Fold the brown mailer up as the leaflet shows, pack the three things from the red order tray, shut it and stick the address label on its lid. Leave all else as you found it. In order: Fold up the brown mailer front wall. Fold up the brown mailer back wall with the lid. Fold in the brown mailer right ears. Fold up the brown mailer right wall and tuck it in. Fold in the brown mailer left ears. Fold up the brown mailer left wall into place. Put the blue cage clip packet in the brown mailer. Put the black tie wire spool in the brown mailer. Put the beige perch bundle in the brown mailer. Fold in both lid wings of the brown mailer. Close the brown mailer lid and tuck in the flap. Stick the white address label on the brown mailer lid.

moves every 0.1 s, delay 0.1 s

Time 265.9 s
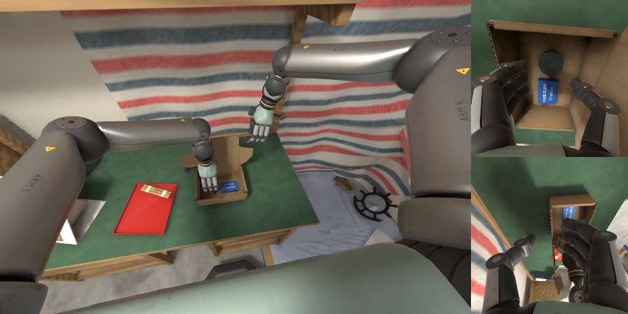C550 R520613377474596496519501402040t500470645i523528647m500528647r477528646e587523323 L470655347500600499483501599067t500543645i523459647m500459647r477459647e417552306 E490550

L467480492500501500500e474477491
L457489491500502500500
L452495489500503500500
L452498488501505500500
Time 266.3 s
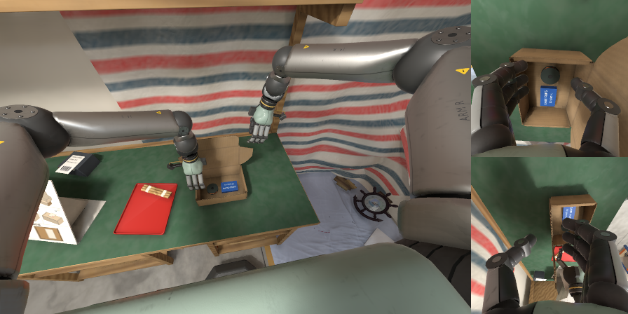C550 R520613377474596496519501402040t500470645i523528647m500528647r477528646e587523323 L454649343500600499486501599067t500543645i523459647m500459647r477459647e403545301 E490550

L452499490501506500500
L452499493500507500500
L453501497500509500500
L453505500500511500500
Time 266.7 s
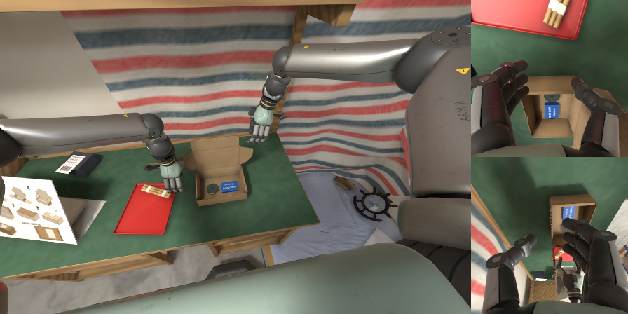C550 R520613377474596496519501402040t500470645i523528647m500528647r477528646e587523323 L433649340500600500497500600067t500543645i523459647m500459647r477459647e389544291 E490550

L456508504500512500500
L458510506500513500500
L463512505500511500500
L465514503501510501500
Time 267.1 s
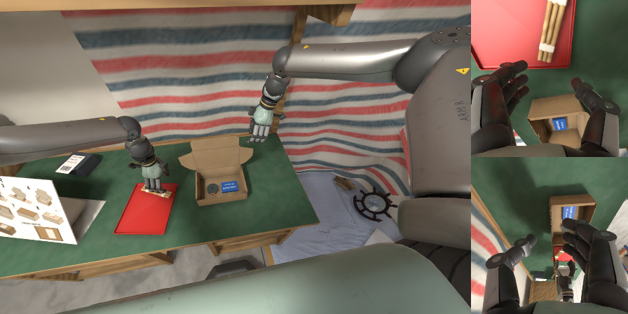C550 R520613377474596496519501402040t500470645i523528647m500528647r477528646e587523323 L415654342501600499515500599067t500543645i523459647m500459647r477459647e383545286 E490550

L470515503501508501500
L474516503500506500500
L476519503500505500500
L479519503500504500500
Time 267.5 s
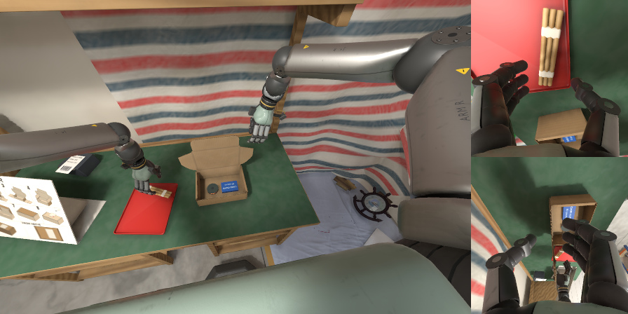C550 R520613377474596496519502402040t500470645i523528647m500528647r477528646e587523323 L403662344500600500525500597067t500543645i523459647m500459647r477459647e382549285 E490550

L488512501
L496503499501501501500
hold
hold
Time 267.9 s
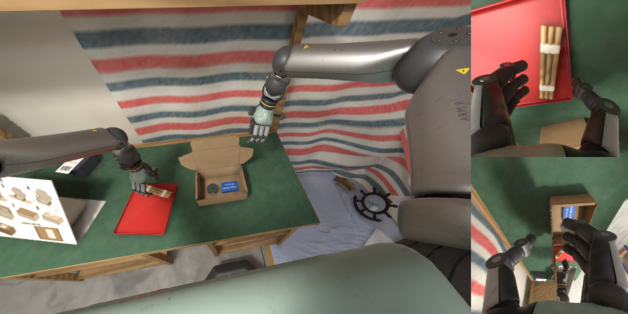C550 R520613377474596496519501402040t500470645i523528647m500528647r477528646e587523323 L399665344500600500528500596067t500543645i523459647m500459647r477459647e382550285 E490550

hold
hold
L502499500
L503499500
L502499499
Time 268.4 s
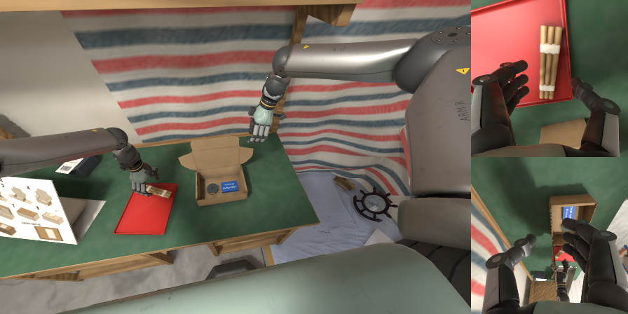C550 R520613377474596496519501402040t500470645i523528647m500528647r477528646e587523323 L400665345500600500527500596067t500543645i523459647m500459647r477459647e382550285 E490550

hold
hold
L502507498t500498500i500502500m500502500r500502500
L503514498499500500500t500495500i500505500m500505500r500505500
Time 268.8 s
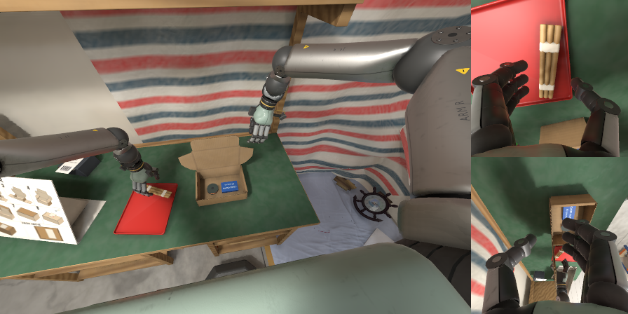C550 R520613377474596496519501402040t500470645i523528647m500528647r477528646e587523323 L400666345500600500527500596066t500543645i523459647m500459647r477459647e383551285 E490550

L503515498t500495500
L502512499t500495500i500505500m500505500r500505500
L501511498t500495500i500505500m500505500r500505500
L501509499499500500500t500495500
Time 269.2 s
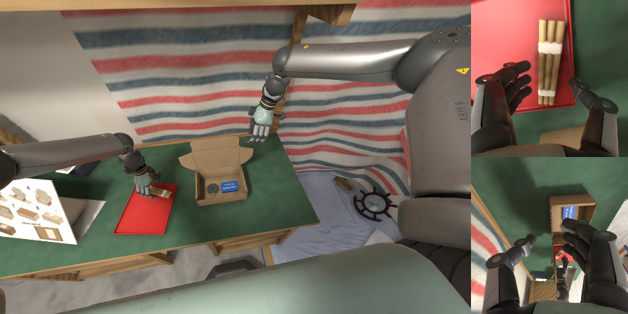C550 R520613377474596496519501402040t500470645i523528647m500528647r477528646e587523323 L401672344500600499527501596055t500538645i523465647m500465647r477465647e384555287 E490550

L502508499t500495499r500503499
L501508499t500499500r500501500
L500506499t500497500i500502500m500502500r500502500
L500505499t500500501i500501500m500501500r500499500
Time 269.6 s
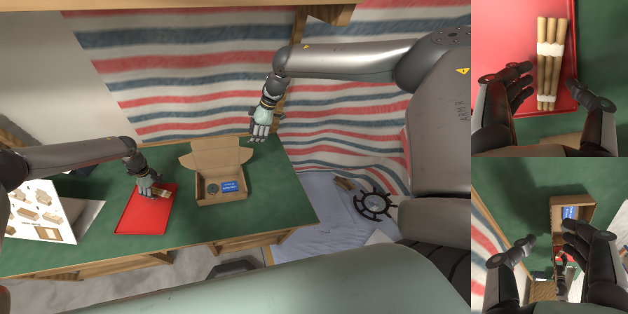C550 R520613377474596496519501402040t500470645i523528647m500528647r477528646e587523323 L401676344500600498527502596050t500534645i523467647m500467647r477468647e386558288 E490550

Lr500499500
Lr500499500
Lt500501500
hold
Lt500498500i500502500m500502500r500502500
Lt500495500i500505500m500506500r500505500
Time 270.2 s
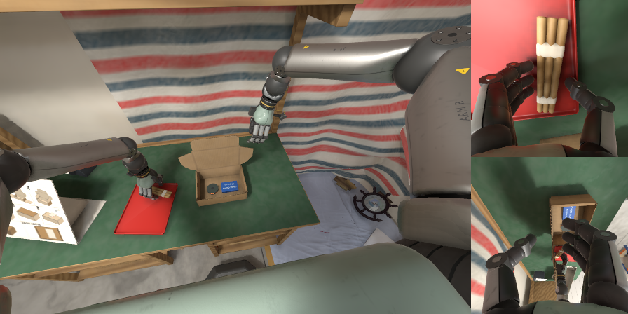C550 R520613377474596496519501402040t500470645i523528647m500528647r477528646e587523323 L401677344500600498527502596048t500533645i523468647m500468647r477467647e386558288 E490550

Li500505500
Lt500495500i500505500m500506500r500505500
Lt500495500i500505500m500506500r500505500
Lt500495500i500505500m500506500r500505500
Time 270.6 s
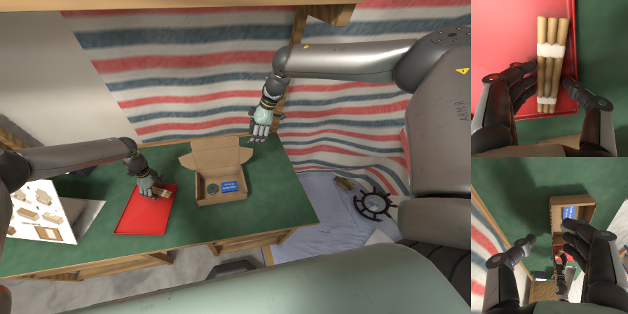C550 R520613377474596496519501402040t500470645i523528647m500528647r477528646e587523323 L401677344500600498527502596038t500530645i523473647m500474647r477473647e386558288 E490550

Lt500495500i500505500m500506500r500505500
Lt500500499i500505500m500501500r500505500
Lt500501500i500501500r500505500
Lt500498500i500501500m500502499r500501500
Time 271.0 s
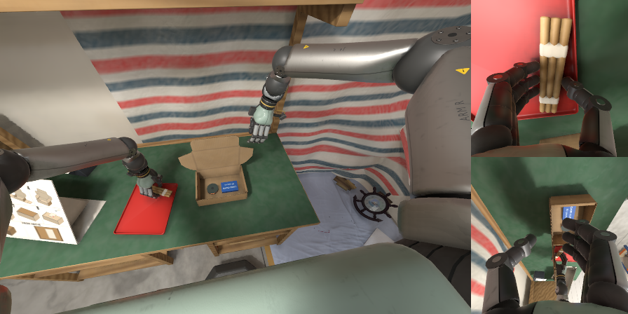C550 R520613377474596496519501402040t500470645i523528647m500528647r477528646e587523323 L401677344500600498527502596033t500528645i523478647m500478647r477478647e386558288 E490550

L500500499t500492499i500503499m500505499r500501499
Lt500487497i500506498m500507498r500503499
Lt500485496i500507498m500508498r500506498
hold
Li500507498m500508498
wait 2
L500497499
L500494499
L500491499
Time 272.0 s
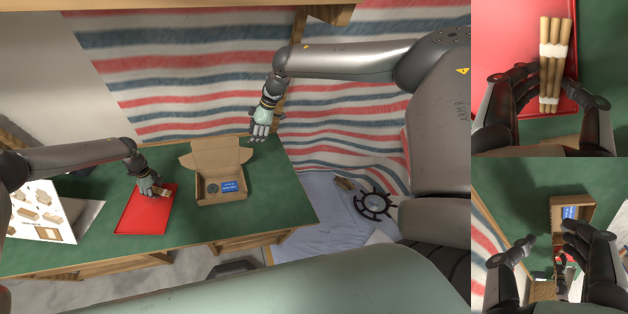C550 R520613377474596496519501402040t500470645i523528647m500528647r477528646e587523323 L401676344500600498527502596031t500527645i523478647m500478647r477478646e386557288 E490550

L500489499
L501487500
L501484500
L501482499
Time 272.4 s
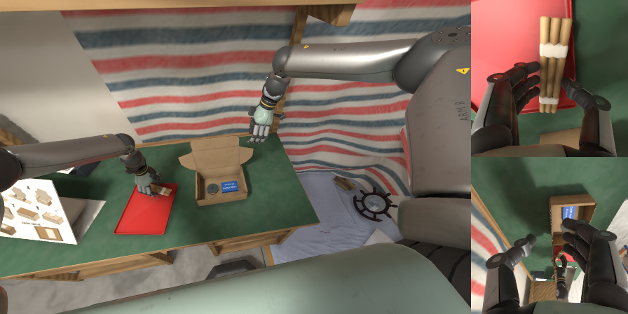C550 R520613377474596496519501402040t500470645i523528647m500528647r477528646e587523323 L401671344500600498527502596031t500527645i523478647m500478647r477478646e385554287 E490550

L500482499
L500488500e502493502
hold
hold
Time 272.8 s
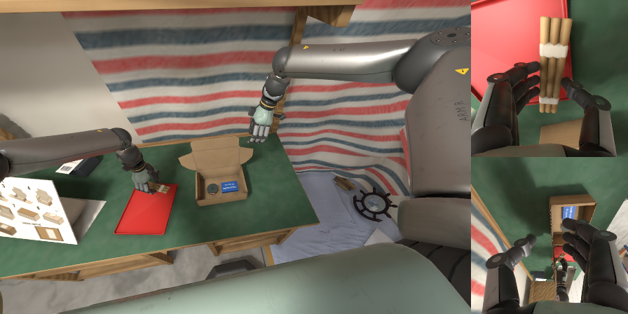C550 R520614377474596497519502402040t500470645i523528647m500528647r477528646e587524323 L401667345500600498527502596031t500527645i523478647m500478647r477478646e384552287 E490550

hold
L509487498500497500500
L517475497500493500500
L523473496501492501500
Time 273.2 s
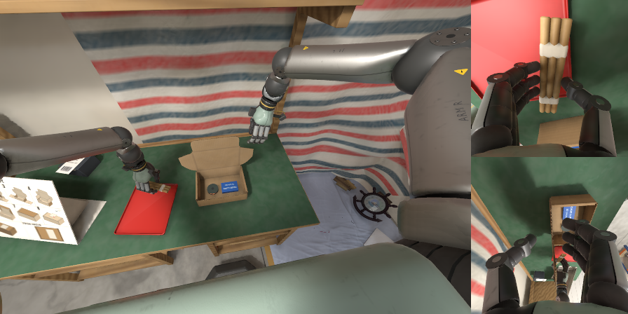C550 R520614377474596496519501402040t500470645i523528647m500528647r477528646e588524323 L405662344500600498523502597031t500527645i523478647m500478647r477478646e383549286 E490550

L528477495500492500500
L534479494500489500500
L539481493500487500500
L542485494500486500500e514495512
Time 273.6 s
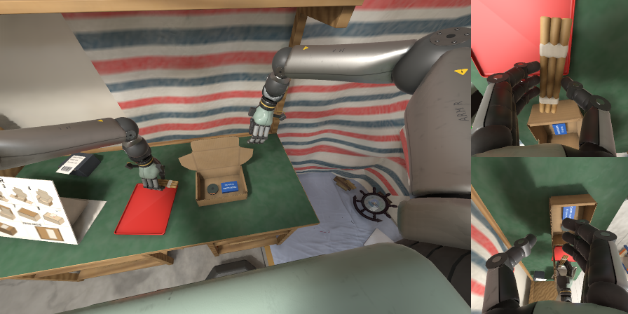C550 R520614377474596496519501402040t500470645i523528647m500528647r477528646e587524323 L419653342500600499507501600031t500527645i523478647m500478647r477478646e384546287 E490550

L544488495499486500500
L545491497499490500500
L545494499500493500500
L544497502500495500500
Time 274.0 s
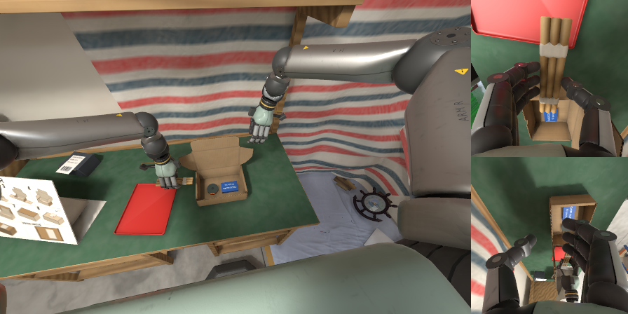C550 R520614377474596496519501402040t500470645i523528647m500528647r477528646e587523323 L438649341500600498491502600031t500527645i523478647m500478647r477478646e392545294 E490550

L544497503500495499500
L545498505500495499500
L543500506500496500500
L543501506e537503518
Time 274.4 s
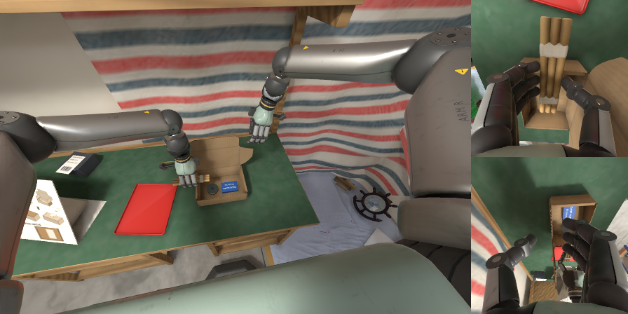C550 R520614377474596496519501402040t500470645i523528647m500528647r477528646e587523323 L457649344500600498484502599031t500527645i523478647m500478647r477478646e405548302 E490550

L541502506
L539503505
L535504504
L532507505
